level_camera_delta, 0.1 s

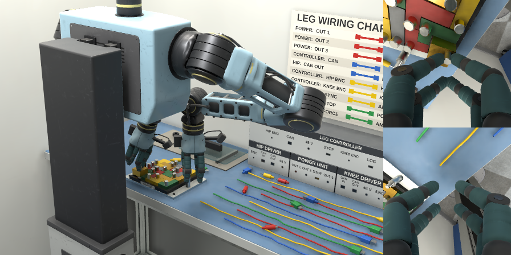R 9 686 1376, 0 100 1, 12 1 -99, 20, tips 19 -18 131, 19 18 131, -19 18 131, -19 -18 131. L -168 723 1528, -28 95 16, -33 6 -94, 5, tips 19 11 130, 19 -10 131, -19 -5 129, -19 5 129. Base. Camera 787, 0 37 93, 100 -1 0

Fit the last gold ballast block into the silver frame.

R500500500500500500501t500500500i500500500m500499500r500500500 L501502500500500500495t500480489i501533477m500528480r500472480 B500500500
